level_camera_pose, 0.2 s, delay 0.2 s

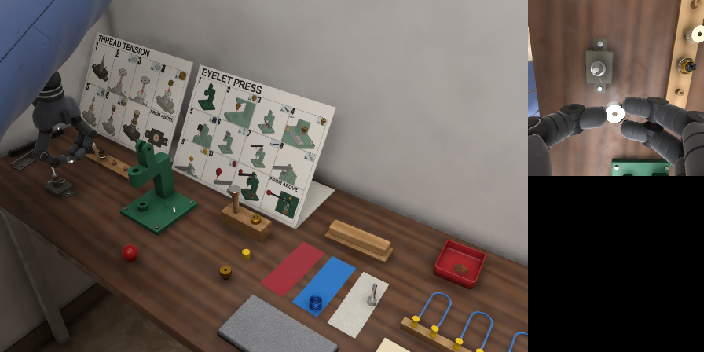R -496 663 995, 0 100 2, 61 -2 79, 16, tips 0 -22 158, 15 17 160, -15 17 160. Base. Camera 763, 0 58 81, 100 0 0
R376666499500600502561498579016t500500500i500500500m500500500 B500500500

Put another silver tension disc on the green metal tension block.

R367664499500600502560498580001t500503498i500497498m500497498
